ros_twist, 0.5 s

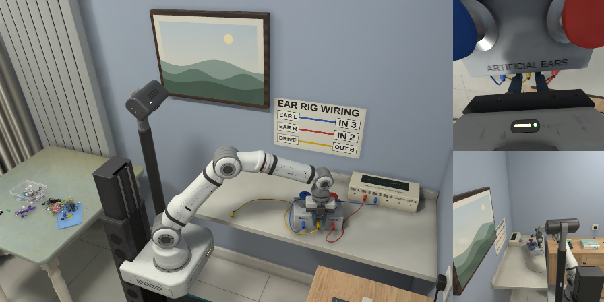R 614 278 59, 0 0 -100, 97 26 0, 26. Base. Camera 794 -901 1144, -37 76 -53, 91 40 -6

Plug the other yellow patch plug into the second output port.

twist: {linear: {x: -0.010, y: -0.027, z: 0.092}, angular: {x: 0.00, y: 0.00, z: -0.28}}
gripper: {position: 0.030}
cmd_vel: {linear: {x: 0.000, y: 0.000}, angular: {z: 0.000}}
